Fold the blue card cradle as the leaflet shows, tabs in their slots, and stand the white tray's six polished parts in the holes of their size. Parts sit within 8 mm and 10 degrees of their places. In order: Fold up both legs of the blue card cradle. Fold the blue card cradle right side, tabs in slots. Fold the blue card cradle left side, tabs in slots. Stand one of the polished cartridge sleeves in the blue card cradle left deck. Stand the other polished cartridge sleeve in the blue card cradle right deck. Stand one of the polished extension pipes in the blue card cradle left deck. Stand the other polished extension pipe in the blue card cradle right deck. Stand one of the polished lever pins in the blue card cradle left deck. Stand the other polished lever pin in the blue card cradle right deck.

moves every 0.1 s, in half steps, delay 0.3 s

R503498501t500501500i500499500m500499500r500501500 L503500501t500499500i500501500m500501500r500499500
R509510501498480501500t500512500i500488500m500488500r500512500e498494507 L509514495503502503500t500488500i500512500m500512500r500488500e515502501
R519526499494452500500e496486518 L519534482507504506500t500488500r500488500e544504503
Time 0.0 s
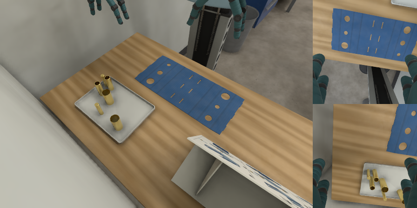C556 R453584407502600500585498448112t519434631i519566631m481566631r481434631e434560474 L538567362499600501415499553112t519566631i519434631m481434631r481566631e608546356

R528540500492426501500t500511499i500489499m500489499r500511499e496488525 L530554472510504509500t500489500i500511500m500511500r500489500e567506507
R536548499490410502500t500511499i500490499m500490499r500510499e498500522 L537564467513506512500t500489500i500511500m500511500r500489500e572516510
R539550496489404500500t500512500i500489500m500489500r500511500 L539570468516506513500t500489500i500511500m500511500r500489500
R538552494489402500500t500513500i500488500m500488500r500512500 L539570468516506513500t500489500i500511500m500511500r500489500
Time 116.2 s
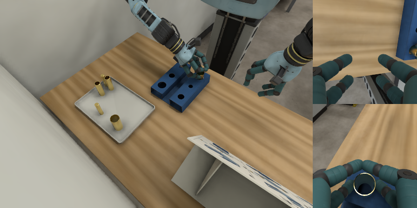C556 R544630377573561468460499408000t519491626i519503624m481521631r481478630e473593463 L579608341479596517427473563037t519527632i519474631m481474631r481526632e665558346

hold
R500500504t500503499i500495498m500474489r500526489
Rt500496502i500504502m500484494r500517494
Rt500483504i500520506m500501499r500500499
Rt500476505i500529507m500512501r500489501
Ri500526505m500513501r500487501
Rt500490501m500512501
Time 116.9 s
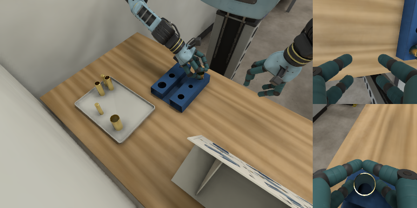C556 R544630377573561468460499408006t519485628i519508626m481522631r481477630e473593463 L578608341479596517427473563037t519527632i519474631m481474631r481526632e665558346

Rm500505500r500495500
R501498502r500499500
R501494502
R501476502m500499500
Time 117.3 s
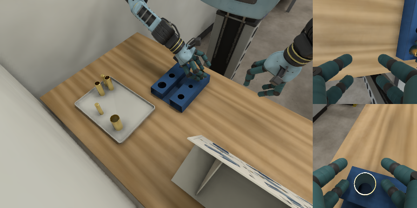C556 R544630377573561468460499408049t519467631i519532631m481534631r481466631e473593463 L578608341479596517427473563037t519527632i519474631m481474631r481526632e665558346

R498454501
R497438499
R489434493500504500500
R468446484500512500500
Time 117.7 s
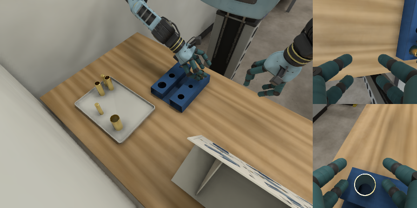C556 R544628377573561468460499408051t519466631i519534631m481534631r481466631e473593463 L578608341479596517427473563037t519527632i519474631m481474631r481526632e665558346

R442464470500524500500
R416480452499534498500
R397490440500542500500
R388494433498546501500
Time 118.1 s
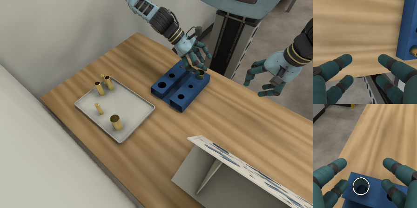C556 R541618375571561465456500410051t519466631i519534631m481534631r481466631e471589462 L579608341479596517427473563037t519527632i519474631m481474631r481526632e665558346

R385494432498550501500
R383494432498550501500
R381496433498550501500
R381496433500550500500
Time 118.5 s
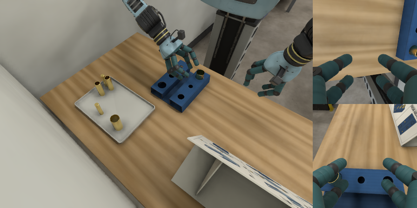C556 R522616362559561447433500425051t519466631i519534631m481534631r481466631e469586464 L578608341479596517427473563037t519527632i519474631m481474631r481526632e665558346

R383496430498550501500
R386494427499552503500
R387494426499552503500
R387492426499552503500
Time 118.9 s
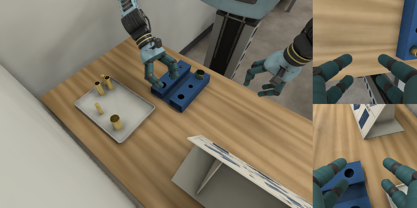C556 R504615351544561434417500444051t519466631i519534631m481534631r481466631e469585463 L578608341479596517427473563037t519527632i519474631m481474631r481526632e665558346

R384492430498550501500
R384492428498550501500
R389496430499550503500
R400508437499546503500
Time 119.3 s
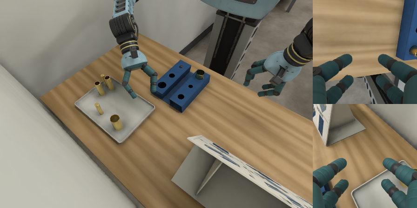C556 R484614337523561424404500470051t519466631i519534631m481534631r481466631e469583457 L578608341479596517427473563037t519527632i519474631m481474631r481526632e665558346

R417522448499538503500
R444544470499526503500
R472556487
R490546497
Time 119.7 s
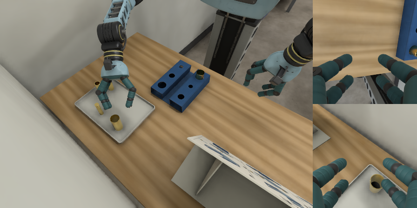C556 R465615325503561421400500497051t519466631i519534631m481534631r481466631e472581446 L578608341480596517427473563037t519527632i519474631m481474631r481526632e665558346

hold
R501508502
hold
hold
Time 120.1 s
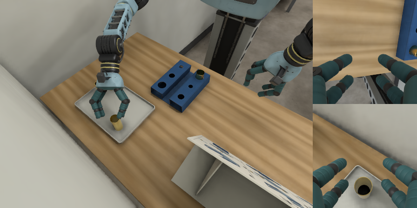C556 R460622322496561421400500505051t519466631i519534631m481534631r481466631e476582441 L578608341479596517427473563037t519527632i519474631m481474631r481526632e665558347

R501500504
R504510500
R508522499
R508532499
R504532500
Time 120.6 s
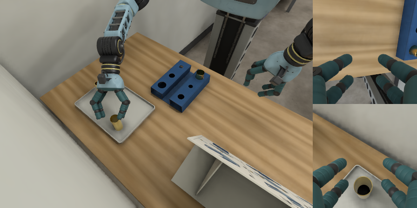C556 R460623322495561421400499505051t519466631i519534631m481534631r481466631e476583441 L578608341479596517427473563037t519527632i519474631m481474631r481526632e665558347

R501522504
R501510504
hold
hold
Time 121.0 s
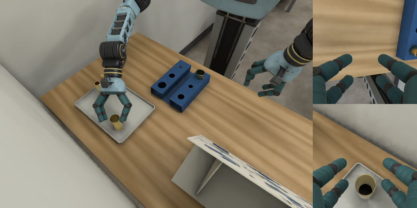C556 R461628321495561421400499505051t519466631i519534631m481534631r481466631e478585440 L578608341479596517427473563037t519527632i519474631m481474631r481526632e665558347

hold
Rt500512500i500488500m500488500r500512500
R500500504
Rt500512500i500487500m500487500r500512500
Rt500504498i500493498m500493498r500507498
